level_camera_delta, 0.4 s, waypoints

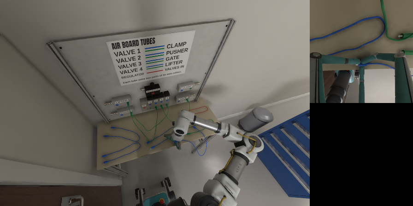R 148 884 273, 0 100 0, 96 0 -27, 9, tips 0 -10 166, 8 1 165, -12 8 168. Base. Head -16 53. Camera 868, 0 80 59, 100 0 0

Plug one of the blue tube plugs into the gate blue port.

R499501505500500500491t500503498i495501498m509491494 B500500500 E500500
